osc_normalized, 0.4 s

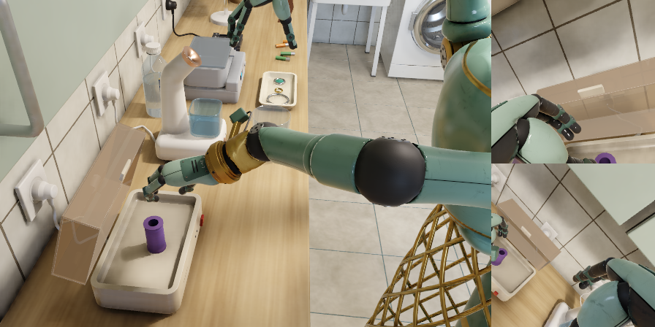R 445 -91 1241, 0 0 -100, 100 0 0, 81, tips 13 -10 103, 18 89 104, 3 90 105. L 578 87 1050, 38 -31 -87, -86 -47 -21, 34, tips 13 -16 105, 17 -62 105, 4 -63 105. Camera 407 634 1550, 7 -78 -62, -99 -10 2

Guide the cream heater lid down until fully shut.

[0.000, 0.000, 0.000, 0.000, 0.000, 0.000, -1.00, 0.000, 0.000, 0.000, 0.000, 0.000, 0.000, 0.000, 0.000, 0.000, 0.014, -0.039, 0.214, 0.289, -0.122, -0.172, 0.12, 0.000, 0.006, -0.001, 0.000, 0.000, 0.000, 0.000, -0.006, 0.000]
